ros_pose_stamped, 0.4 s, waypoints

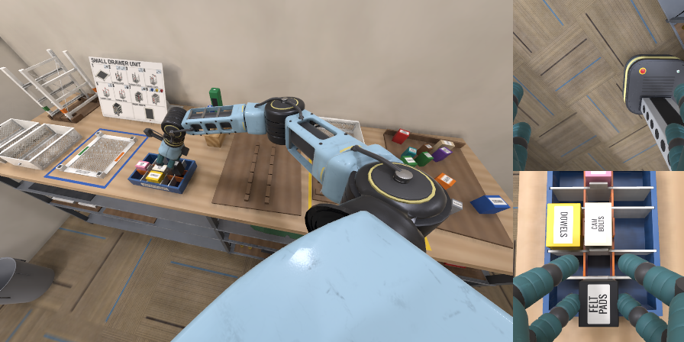R 648 -83 899, 39 29 -88, 60 -80 0, 29, tips 18 -23 131, 19 23 131, -19 21 131, -19 -21 131. L 378 427 1142, 0 0 -100, 0 -100 0, 112, tips 19 66 131, 19 -66 131, -19 -66 131, -19 66 131. Base. Head -41 53. Camera 110 -48 1400, 45 -40 -80, -66 -75 0
right_pose: {position: {x: 0.6483, y: -0.0828, z: 0.8993}, orientation: {x: -0.919, y: -0.305, z: -0.238, w: 0.077}}
right_gripper: {position: 0.0293}
right_thumb: {thumb_x: 0.0182, thumb_y: -0.0226, thumb_z: 0.1306}
right_index: {index_x: 0.0186, index_y: 0.0230, index_z: 0.1308}
right_middle: {middle_x: -0.0186, middle_y: 0.0213, middle_z: 0.1310}
right_ring: {ring_x: -0.0186, ring_y: -0.0213, ring_z: 0.1311}
left_pose: {position: {x: 0.3778, y: 0.4269, z: 1.1419}, orientation: {x: 1.000, y: 0.000, z: -0.001, w: 0.001}}
left_gripper: {position: 0.1117}
left_thumb: {thumb_x: 0.0186, thumb_y: 0.0661, thumb_z: 0.1311}
left_index: {index_x: 0.0186, index_y: -0.0661, index_z: 0.1310}
left_middle: {middle_x: -0.0186, middle_y: -0.0661, middle_z: 0.1310}
left_ring: {ring_x: -0.0186, ring_y: 0.0661, ring_z: 0.1310}
base: {forward: 0.0000, left: 0.0000, turn_left: 0.000}
head: {pan: -0.724, tilt: 0.921}

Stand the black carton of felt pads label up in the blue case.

right_pose: {position: {x: 0.6481, y: -0.0832, z: 0.8866}, orientation: {x: -0.919, y: -0.305, z: -0.238, w: 0.077}}
right_index: {index_x: 0.0186, index_y: 0.0231, index_z: 0.1308}
right_middle: {middle_x: -0.0186, middle_y: -0.0098, middle_z: 0.1150}
right_ring: {ring_x: -0.0186, ring_y: 0.0097, ring_z: 0.1141}
left_pose: {position: {x: 0.3776, y: 0.4269, z: 1.1419}, orientation: {x: 1.000, y: 0.000, z: 0.000, w: 0.000}}
base: {forward: 0.0002, left: 0.0001, turn_left: 0.000}
head: {pan: -0.721, tilt: 0.920}
